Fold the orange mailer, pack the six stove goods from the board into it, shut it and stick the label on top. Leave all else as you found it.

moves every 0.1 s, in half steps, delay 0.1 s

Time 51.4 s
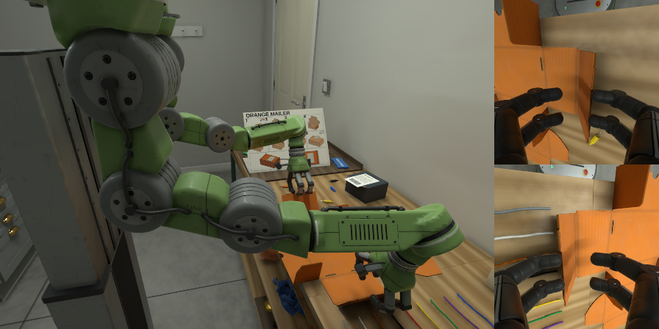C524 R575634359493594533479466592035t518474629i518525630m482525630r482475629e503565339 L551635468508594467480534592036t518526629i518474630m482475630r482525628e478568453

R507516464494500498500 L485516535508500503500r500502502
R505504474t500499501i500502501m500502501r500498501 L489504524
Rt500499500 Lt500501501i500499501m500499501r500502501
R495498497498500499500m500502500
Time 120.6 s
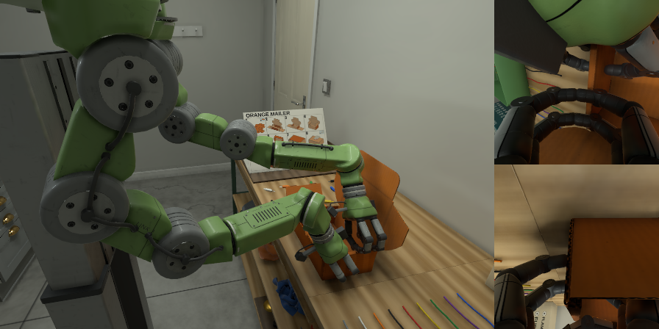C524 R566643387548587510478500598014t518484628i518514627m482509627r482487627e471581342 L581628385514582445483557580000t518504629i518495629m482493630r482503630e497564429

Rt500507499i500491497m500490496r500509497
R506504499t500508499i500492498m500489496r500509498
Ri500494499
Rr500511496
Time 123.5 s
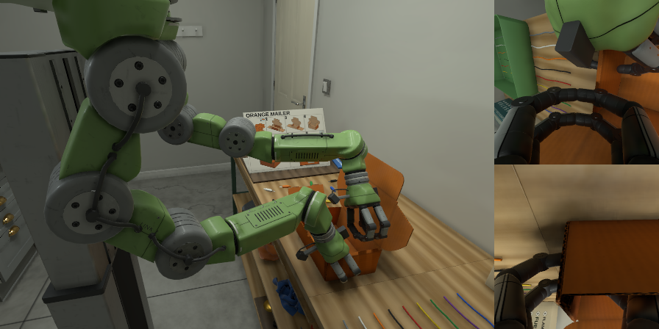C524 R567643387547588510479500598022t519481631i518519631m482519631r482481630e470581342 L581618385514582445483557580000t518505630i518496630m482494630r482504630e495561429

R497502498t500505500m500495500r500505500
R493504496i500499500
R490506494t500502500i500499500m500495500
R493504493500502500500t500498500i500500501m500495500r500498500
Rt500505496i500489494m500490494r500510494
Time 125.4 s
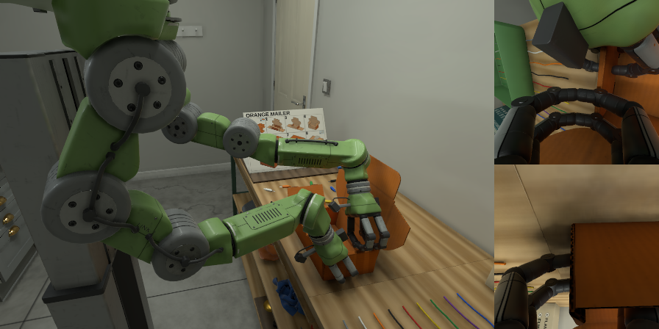C524 R566644385547588509480500598005t518490628i518511627m482510629r482490628e469581341 L580626382509582444485557581000t518505630i518496630m482494630r482504630e498562428

R497500501 L496532502
R499506502i500480486m500475478r500524481 L494542501m500531473
R500508500 L493546500
R500512500 L493550500
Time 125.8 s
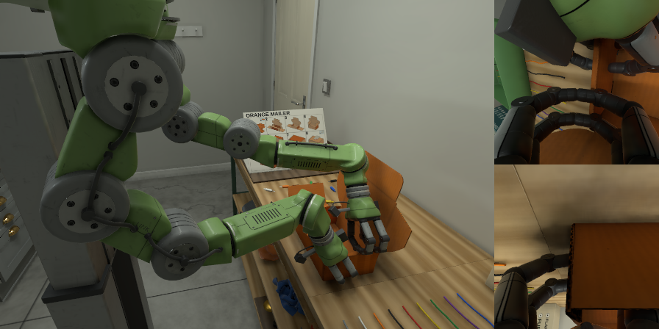C524 R566644385548587509481500598005t518490628i518511627m482510629r482489629e470581342 L581628383512582445486557581000t518505629i518495630m482494631r482503630e499562428

R501516498 L493554500
R503520499 L491556499
R502522501 L491558499
hold
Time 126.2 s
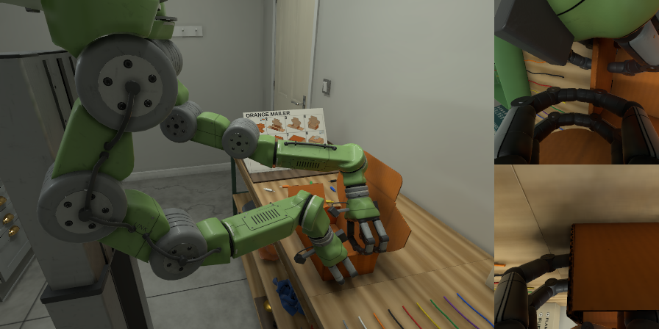C524 R566645385548587510481500598005t518490628i518511627m482510629r482489628e470581342 L581628383513583445486556582000t518504629i518495630m482493630r482503630e499562428

hold
R503512499t500512491i500482488m500477481r500523483
R503506499t500509495i500487493m500481486r500518488
R500502500t500505497i500492496m500486490r500513492
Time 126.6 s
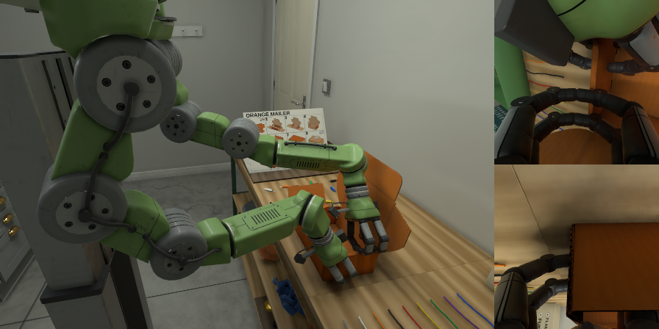C524 R566644385548587509481500598005t518490628i518511627m482510629r482489628e470581342 L581628383512583446486556582000t518504629i518495630m482493630r482502630e499562428

R500498500t501502498i500496498m500490492r500509494 Lm500531474r500474475
Rt501501499i500498499m500492494r500507496 Li500529476
Rt500500499i499500500m500494495r500506497
Ri500501500m500495496r500505497
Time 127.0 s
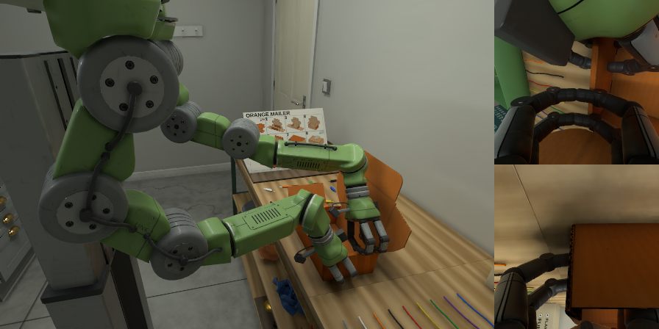C524 R566644385547588509480500598007t519489629i518511628m482510629r482489629e470581342 L581628383512583446485556582000t518504629i518495629m482493630r482502630e499563428

Rt500499500i500502500r500504497
Rm500496496r500503497
Rm500497497r500503498
R507504500500500500500i500502501
hold
Ri500499499m500498499
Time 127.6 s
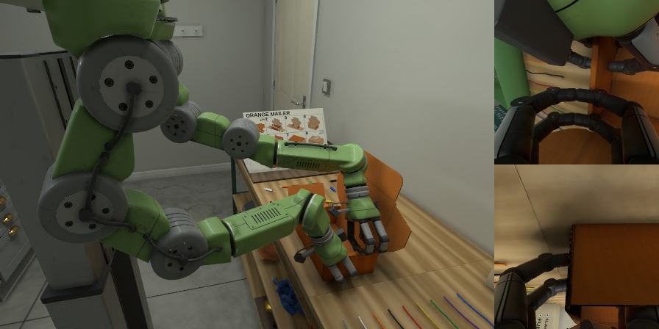C524 R565644385547588509481500598010t519488629i518514629m482510628r482488629e470581342 L581628383512583446485556582000t518504629i518495629m482493630r482502630e499563428

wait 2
R507504500t500503500i500496500m500495499r500506498
Ri500497500
hold
Rm500494498
Rm500496498r500505498
Rt500500499i500499499m500499499r500502499
Rt500499500i500501500m500501500r500499500
Rt500498500i500502500m500501500
Rm500502500r500498500
R507506500m500501500
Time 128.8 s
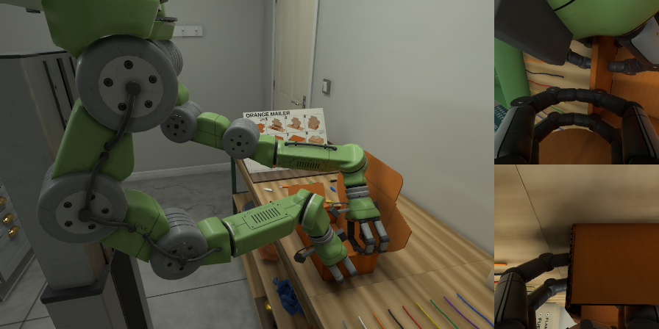C524 R566644385547588509481500598009t519488629i518513628m482511629r482487630e470581342 L581628383512583445486556582000t518504629i518495629m482493630r482502630e499562428

Ri500501500
hold
hold
hold
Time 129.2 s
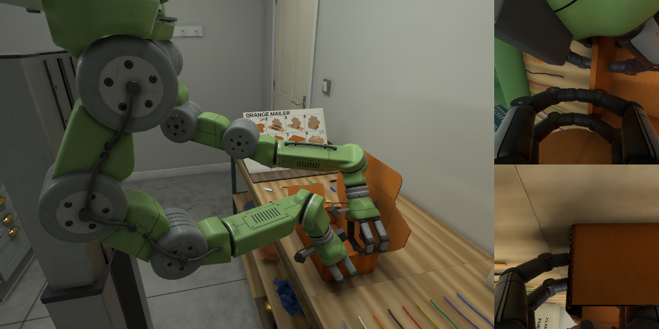C524 R566644385547588509481500598011t519487629i518514628m482512629r482486630e470581342 L581628383512583446485556582000t518504629i518495629m482493630r482502630e499562428

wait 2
Rt500504501i500498502m500497501r500504500
hold
Rt500504501i500497502m500499501r500504501
Rt500498500i500496500m500502500r500499500
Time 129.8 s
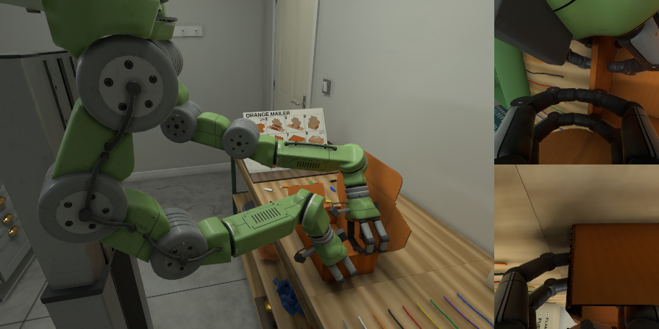C524 R566644385547588509481500598007t519489631i518512630m482511631r482488631e470581342 L581628383512583446486556582000t518504629i518495629m482493630r482502630e499562428

Rt500499500i500499500m500499500r500501500
Rt500502499i500497498m500495498r500504498
Rt500505497i500494496m500492496r500508496
Rt500506497i500492496m500491496r500509495
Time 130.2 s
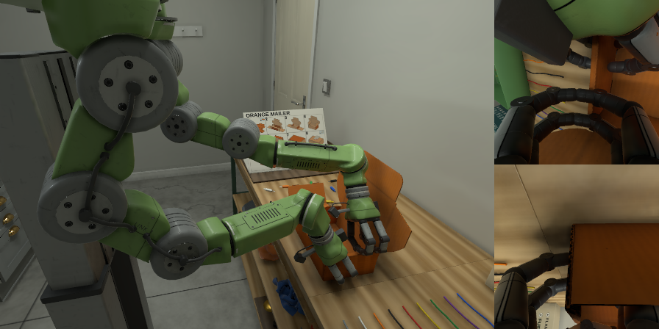C524 R566644385547588509481500598005t519489630i518511630m482510630r482489630e470581342 L581628383512583445486556582000t518504629i518495629m482493630r482502630e499562428

Ri500493496m500492496
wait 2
R506508502 L491560499
R503512502 L493562500
R506518502 L493564500
R506524502 L493566500
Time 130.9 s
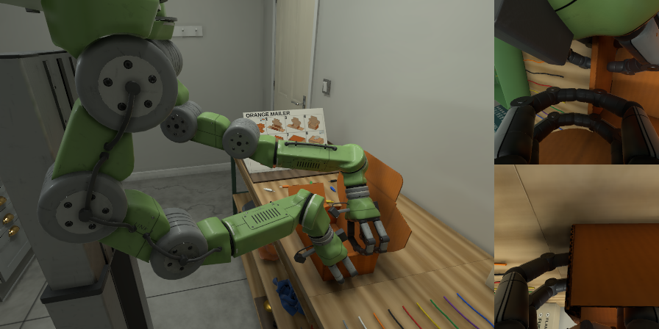C524 R566644385548587509481500598005t519490630i518510629m482510630r482489630e471581342 L581628383513583446486556582000t518504629i518495629m482493630r482502630e500562428

R506524502 Li500530475r500474474
R507526500
hold
hold
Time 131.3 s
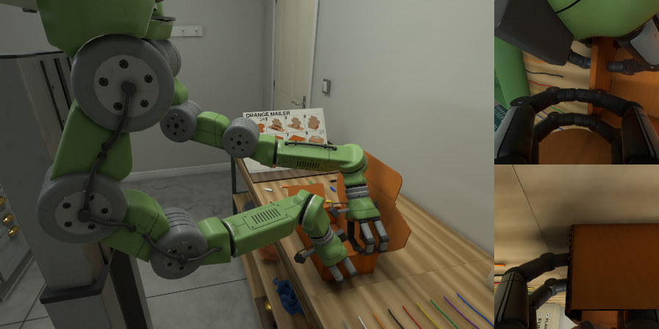C524 R566645385548587510481500598004t519489629i518510629m482510629r482489629e471581342 L581628383513583446486556582000t518504629i518495629m482493630r482502630e500562428

Rt500507497i500491496m500490495r500511495 L494564498
R506524499497498501500t500513492i500482489m500481488r500520488
R506524499493498500500t500519486i500474479m500473478r500528478 L494562498
R506524499488500497500i500473479m500472478r500529478
R506524499483500496500t499519486
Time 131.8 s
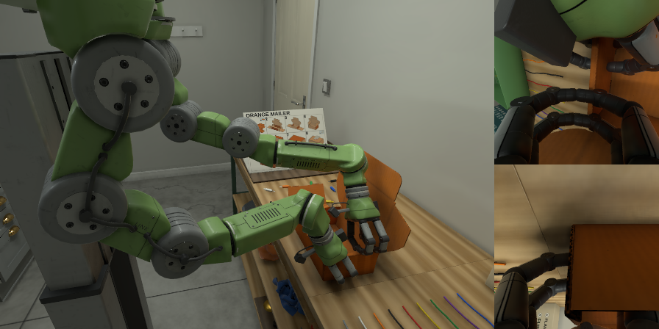C524 R566645385548587506481504598004t519490629i518510629m482509629r482488629e472581343 L581628383512583446485556582000t518504629i518495629m482493630r482502630e500562428

R506524499481498497500
R506524499479498496500
R507524497477498495500
R505524496477496495500
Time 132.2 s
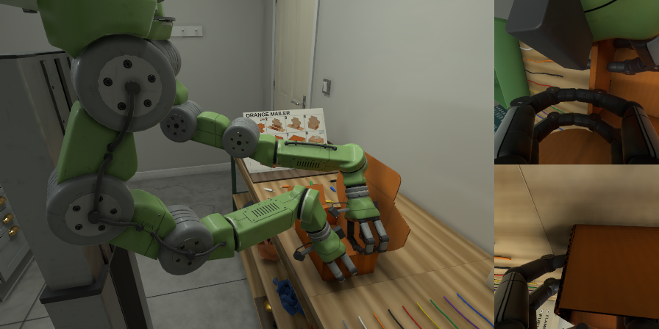C524 R566645385549587497482514597005t517490630i518511629m482509629r482487630e474581345 L581628383513583446485556582000t518504629i518495629m482493630r482502630e500562428

R505524496480496494500
hold
hold
hold
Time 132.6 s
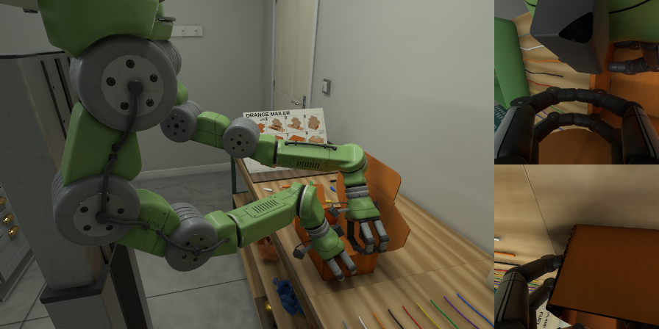C524 R566645385549587492483518597005t517490630i518511629m482508629r482487630e475581346 L581628383513583446485556582000t518504629i518495629m482493630r482502630e500562428

R506516494501494498500t501511493i500484491m500485491r500518490
R506506494512494500500t501500500i500499500m500499500r500501500 L495560497
R505502496517494499500t500499500i500501500m500501500r500500501 L496558500
R504500498519496500500t500498500r500499500 L496558502m500532474r500474475
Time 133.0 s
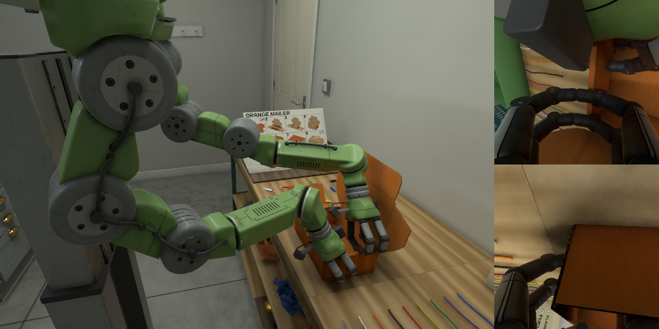C524 R566644385548588501482509598006t518488631i518511629m482509629r482486631e472581344 L582628383513583446485556582000t518504629i518495629m482493630r482502630e500562428

R504502498516496501500t500498499i500503500m500502500r500499500 L492556505
R502502501511496498500t500499499i500502500 L487554506
Rr500500499 L485550509497502505500
R501504503501498498500i500501500r500500499 L484550511i500530476
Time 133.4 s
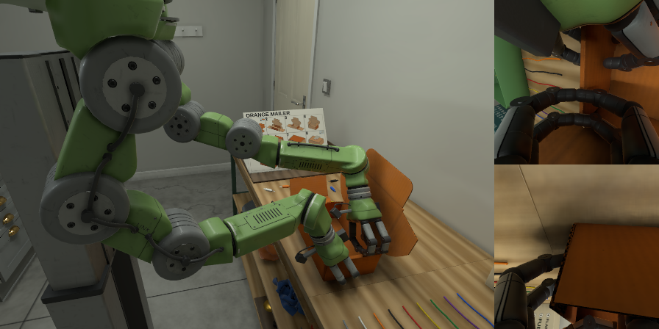C524 R566644385547588509481500598011t518486630i518513629m482510629r482484631e470581342 L583629384512582444486557581000t518504629i518494629m482493630r482503629e500563429

L483550508
Rt499500500 L484550506
R503502499
hold
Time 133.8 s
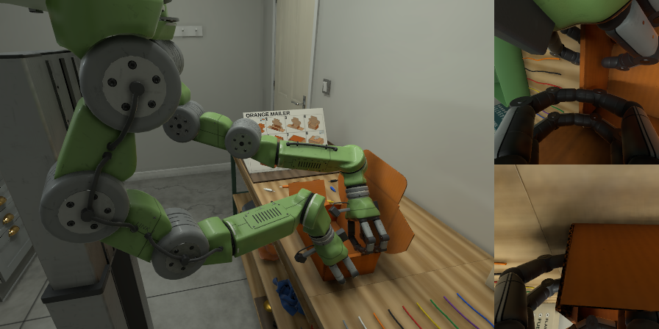C524 R566644385547588509480501598012t517486630i518514629m482511629r482484631e470581342 L582629385512582444486558581000t518504629i518494629m482493630r482503629e500563429

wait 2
Rt502504500i500497501m500497501r500505500
hold
Rt501499500i500497501m500496501r500502500
Ri500496501m500501501r500499500
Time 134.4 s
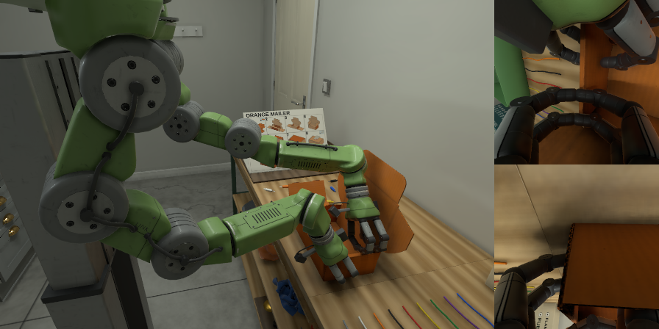C524 R566644385547588509480501598008t518488631i518512630m482509630r482486631e470581342 L582629385512582444486558581000t518504629i518494629m482493630r482503629e500563429

Ri500495500m500501500
Ri500495500
Rt500502499i500498498m500496498r500504498
Rt500505498i500496496m500493496r500508496
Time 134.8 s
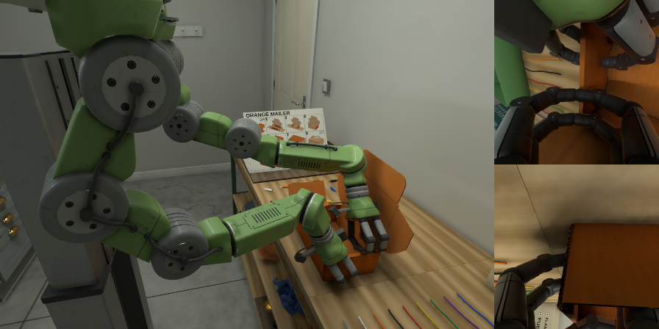C524 R566644385547588509480501598007t518486630i518509631m482510631r482485631e470581342 L582629385512582444486558580000t518504629i518494629m482493630r482503629e500563429

Rt500506497i500493495m500491495r500510495
L487542501
L492526502501500503500
Rm500492496 L494510501500500500500
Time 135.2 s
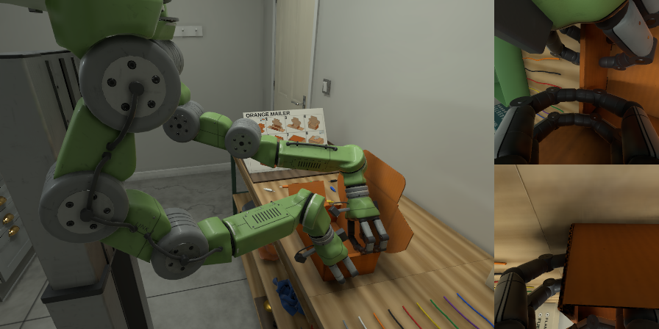C524 R566644385547588509480501598005t518488630i518509630m482508630r482487630e470581342 L582629386512582444486557581000t518504629i518495629m482493630r482503629e500563429

L496496500
L498490496506500502500
Rt500503499i500495497m500493497r500506497 L498490492520500506500i500529475
Rt500504499i500494497m500492497r500507497 L496494488532502509500r500472474
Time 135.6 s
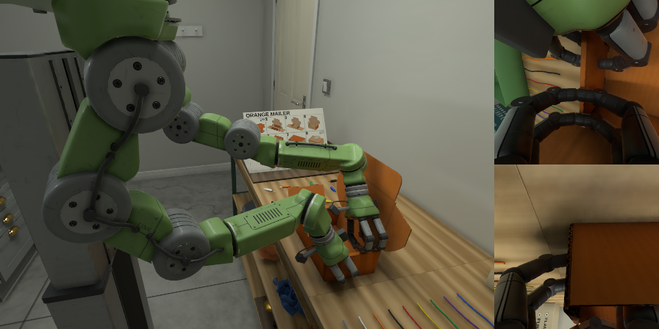C524 R567644385547588509480501598005t518488629i518509630m482508630r482487630e470581342 L582628386512584447485554583000t518504630i518495630m482494630r482504630e499562428

Rm500492496 L497498486536502511500
L497500491528500508500
L498502496
L497502501504500500500
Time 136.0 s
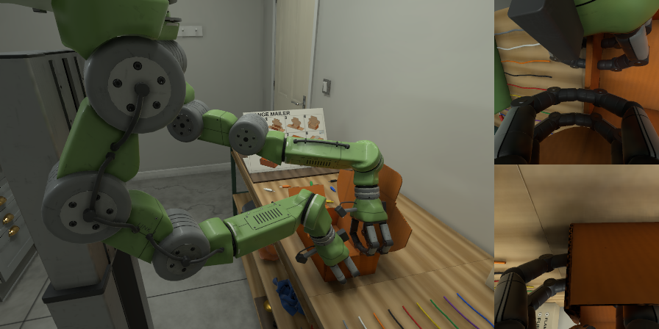C524 R567644385547588509480501598005t518488630i518509630m482508630r482487630e469581342 L582628384506594466483535592000t518504630i518495630m482494630r482504630e503557422

hold
hold
hold
L498504496
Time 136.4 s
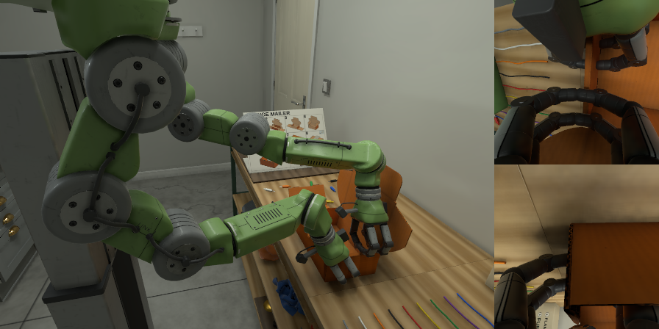C524 R567644385547588509480501598005t518488630i518509630m482508630r482487630e469581342 L582629384506594467483534593000t518504630i518495630m482494630r482504630e503557422

L497508493
L496516495
L495524497
L494534498
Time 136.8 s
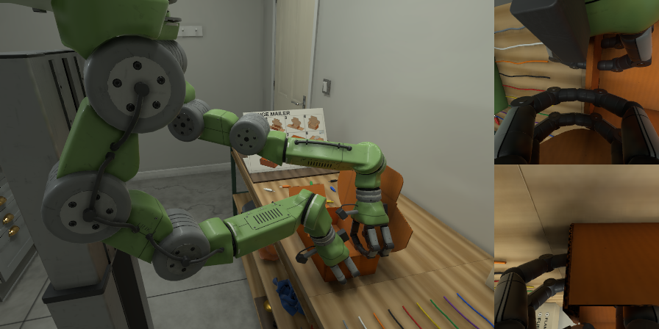C524 R566644385547588509480501598005t518488630i518509630m482508630r482487630e470581342 L582629383507594467483534592000t518504630i518495630m482494630r482503630e503557422

L493544500
L493552503
L492560505
L492564505
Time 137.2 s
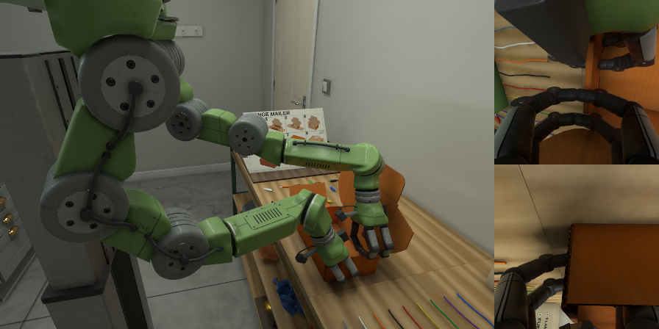C524 R566644385547588509480500598005t518488630i518509630m482508630r482487631e471581342 L582630383509594467483534593000t518504629i518495629m482493630r482503630e504557421

L492566505
Rt500505497m500492495r500508496 L492566505
R509506501500500500500 L509506501499500502500
hold
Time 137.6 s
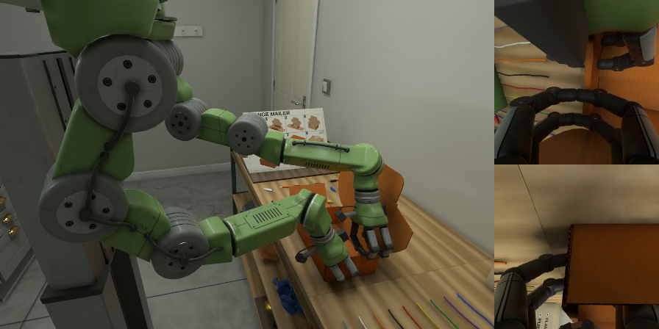C524 R566644385547588509480500598005t518488630i518509630m482508630r482487631e471581342 L582630383509594468483533593000t518504629i518495629m482493630r482503630e504557421

R506502499500500500500
hold
hold
L491516499
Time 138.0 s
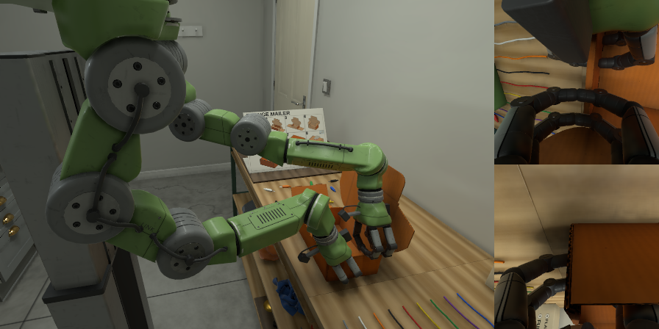C524 R568644385547588509480500598005t518488630i518509630m482508630r482487630e471581342 L584629383509594468483533593000t518504629i518495629m482494630r482503630e504557421

L489524498
L487532501
L486538503
L485542505
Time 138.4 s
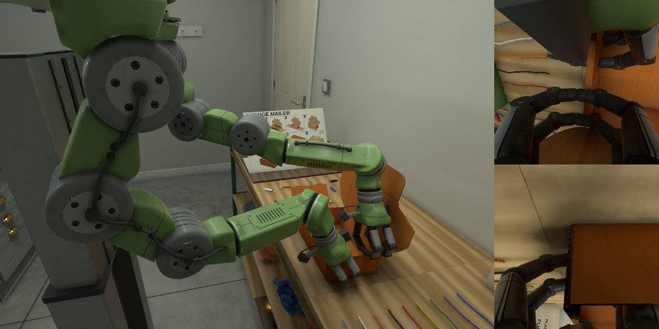C524 R568644385547588509481500598005t518488630i518509630m482508630r482487630e471581342 L584630383510594468483534593000t518504629i518495629m482494630r482503630e504557421

L483546504
Ri500494497m500491494
L484546502
hold
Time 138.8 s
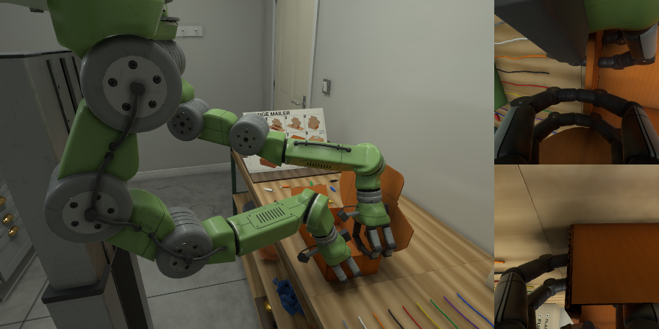C524 R568644385547588509481500598005t518488630i518509630m482508630r482487630e471581343 L584630384510594468483533593000t518504629i518495629m482493630r482503630e504557421

hold
Rt501510494i500487492m500484489r500515492 L483504508t500486488i500526479m500527477r500476478
Rt501516488i500477483m500475479r500524483 L481464519t500500496i500509492m500510491r500494491
Rt500519486i500473478m500471474r500528479 L486430536t500516501i500486500m500487499r500516499
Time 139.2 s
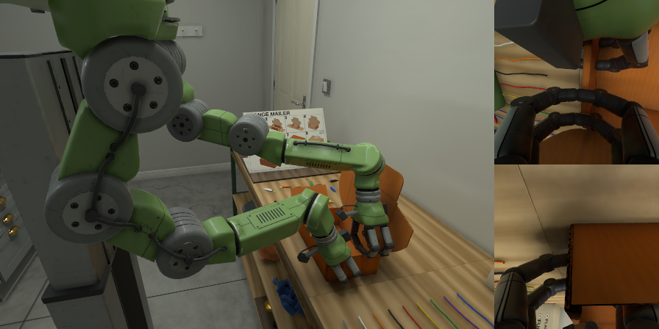C524 R568644385546588509480500598004t519488629i518509630m482508630r482487630e471581342 L582628385508595468483532593000t518505629i518496629m482494630r482504630e502557422

L487414561t500522502i500476502m500478501r500524501
L479430589t500519503
L475446610
Rt501520485r500528479 L475456620
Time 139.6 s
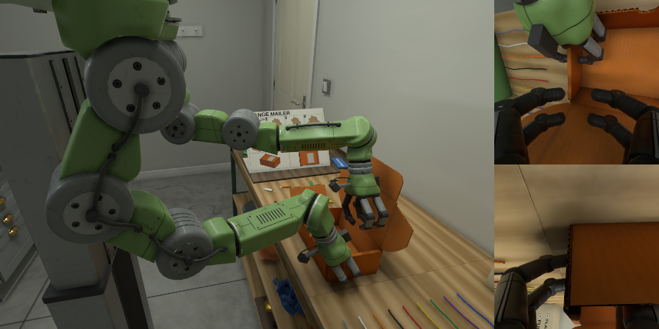C524 R567644385547588509481500598004t517488630i518508630m482508630r482488630e471581342 L579613402509594467483534593037t518527631i518474631m482474631r482526630e496555430

L474462621i500498500m500498500
L471480624
L464502627
L459516623499502502500
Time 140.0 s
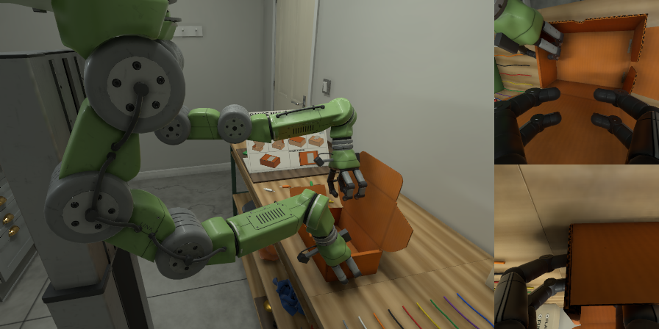C524 R567644385546588509480500598004t517488630i518508630m482508630r482488630e471581342 L574609427509594467483534592040t518528631i518472631m482472631r482528631e491555440

L457522619
L456528617499502502500
L459530616499500502500
L462530616499500502500
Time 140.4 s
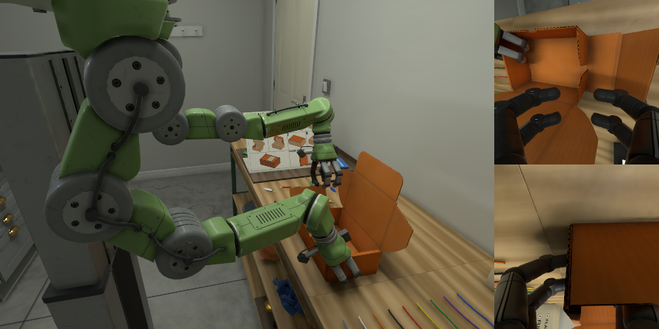C524 R567644385546588509480500598004t518488630i518508630m482508630r482488630e471581342 L566615452508593465484536592040t518528631i518472631m482472631r482528631e487557449

L462526616499500502500
L461526613499502502500
L461528608
L461530606500500500500
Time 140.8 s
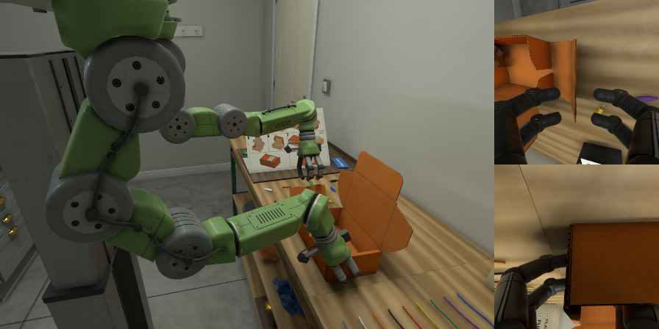C524 R567644385546588509480500598004t518488630i518508630m482508630r482488630e471581342 L558621475507593463484537591040t518528631i518472631m482472631r482528631e487558460

L461530598500500500500
L474518562
L489506524502500501500
Rt501518486i500475481m500472476r500526481
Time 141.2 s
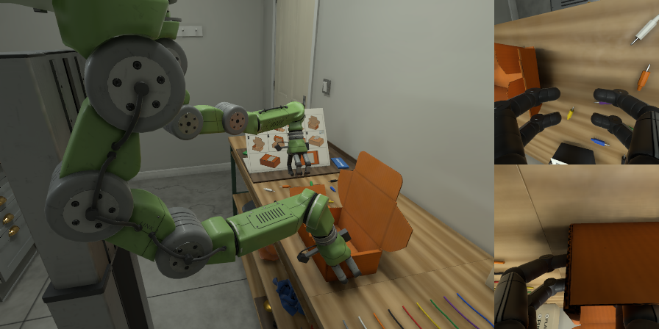C524 R567644385546588509480500598004t518488630i518508630m482508630r482488630e471581342 L553625490506592462484538591040t518528631i518472631m482472631r482528631e487558467

Ri500474480m500472475r500527481
Rt501519484i500473478m500471473r500528479
Rt500519485
L500498496
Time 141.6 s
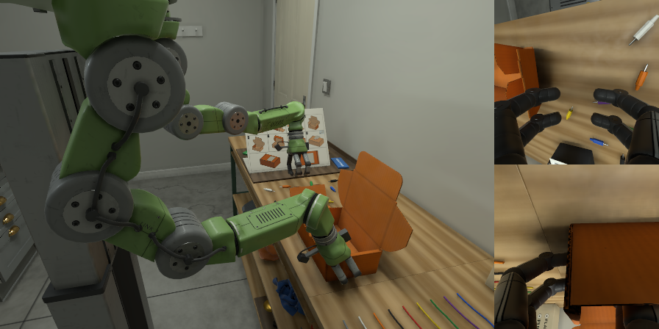C524 R567644385547588509480500598005t520488630i518508630m482508630r482487630e471581342 L553625489506593463484538591040t518528631i518472631m482472631r482528631e487558467

hold
L500498496
hold
hold
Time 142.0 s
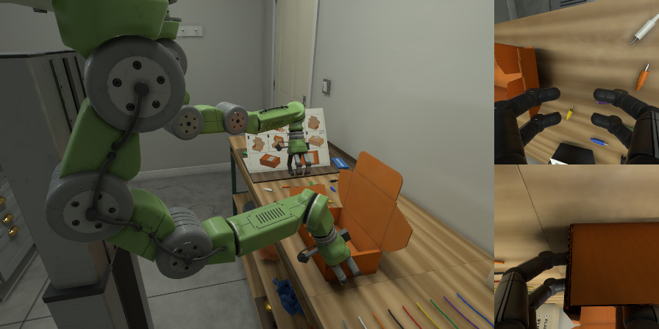C524 R567644385547588509480500598005t520488630i518508630m482508630r482487630e471581342 L553625489506593463484538591040t518528631i518472631m482472631r482528631e487558467

hold
L499538487491498499500
L497574475481498497500
L500578460467498493500
L506554449459498490500
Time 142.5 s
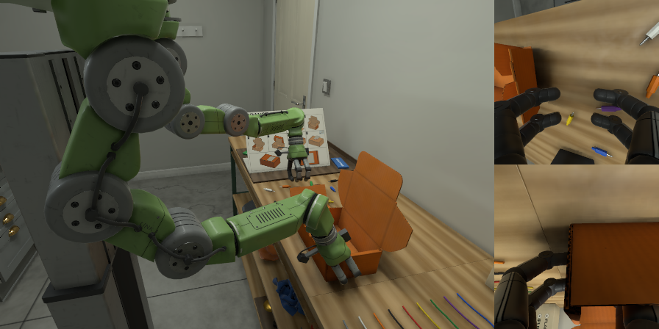C524 R567644385547588509480500598005t520488630i518508630m482508630r482487630e471581342 L553634485507589454484546587040t518528631i518472631m482472631r482528631e489561469

Re502498501 L510532444463498491500e518514521
L512516444469498492500
L509502442480500494500e502522489
L508492439488500497500
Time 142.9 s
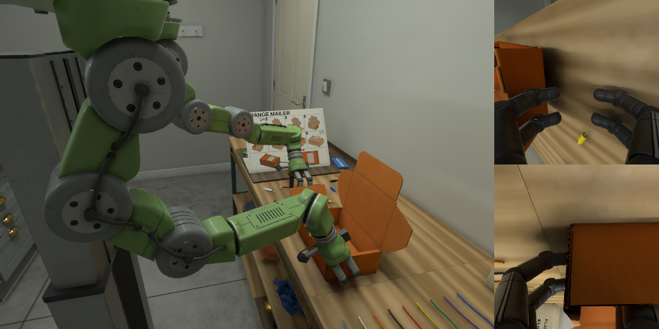C524 R567644385547588509480500598005t520488630i518508630m482508630r482487630e471581342 L556640474512574434486567573040t518528631i518472631m482472631r482528631e491564471

L507490438492500497500
L508486439492500497500
L509478442
L509468442
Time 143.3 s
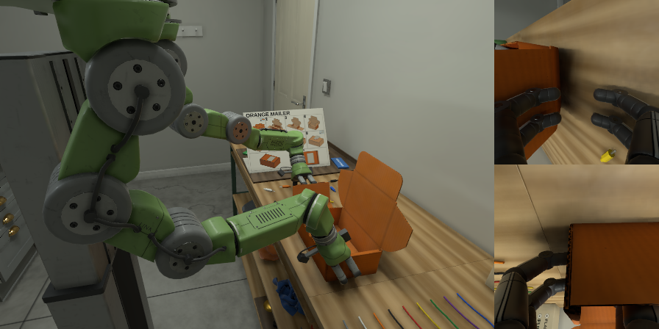C524 R567644385547588509480500598005t520488630i518508630m482508630r482487630e471581342 L558638461513570430487571569040t518528631i518472631m482472631r482528631e489567464

Ri501473479r501528480 L508466443
L510470444502500501500
L512478441505500503500
L511486438508500503500
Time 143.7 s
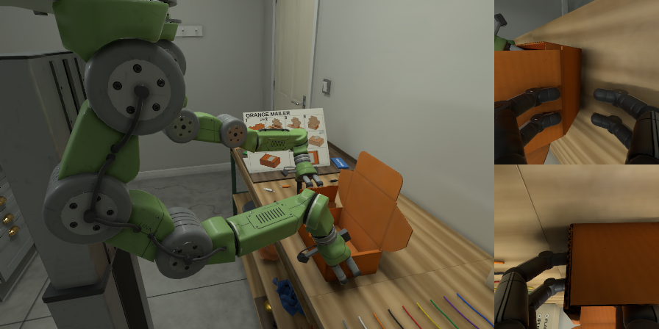C524 R567644385547588509480500598005t520488630i518508630m482508630r482487630e471581342 L560631450513571431487570570040t518528631i518472631m482472631r482528631e486567457

L511496438515500503500
L509506442522500502500
L507512452530500505500
L503516462535500508500
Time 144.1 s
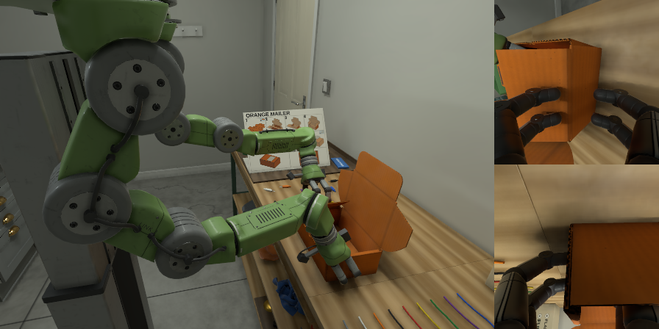C524 R567644385547588509480500598005t520488630i518508630m482508630r482487630e471581342 L562631439511579440485561578038t518528631i518474629m482474630r482528631e483568449

Rt498520484i501473479m501471473r501528480 L501520472537500509500m500498501
L500520481538500508500
L500520488539500502500i500499501m500499501
L500518493540500497500
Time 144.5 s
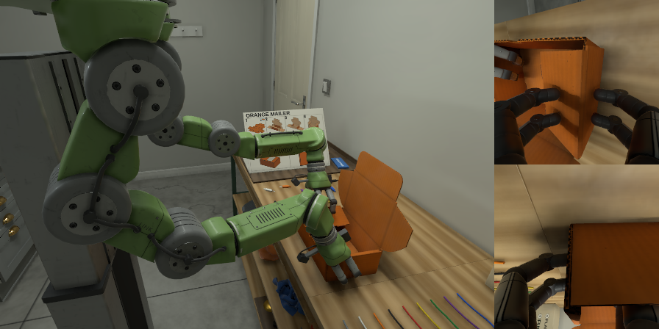C524 R567644385547588509481500598005t517487630i518508630m482508630r482488630e471581342 L563635434507593463483538591040t518528631i518472630m482472630r482528631e482568442

Rt502521485i501474480m501471473r501528481 L498520496539498494500
L498520499539496492500m500501500
L497524498538496489500i500501501
Rt500520484i501473479m501470472r501528480 L498524499534496488500
